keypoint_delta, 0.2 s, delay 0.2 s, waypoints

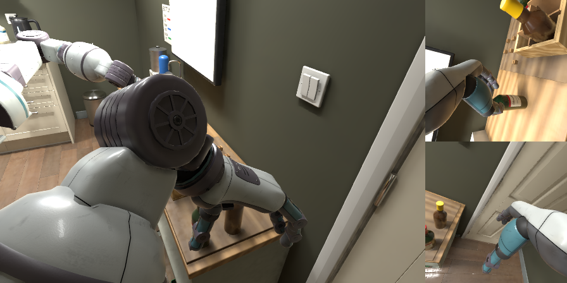R 58 330 238, 1 100 0, 99 -1 16, 119, tips 21 -14 152, 30 130 154, 6 130 155. L -216 485 987, 8 84 53, -99 1 13, 42, tips 22 -27 154, 30 -90 155, 6 -89 155. Base. Camera 1397, 2 54 84, 100 -4 0

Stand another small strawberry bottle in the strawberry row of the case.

R501501499497498500497500501t500500500i500500500m500500500 L502435555507531427485529433t500494500i500506499m500503500 B501500500
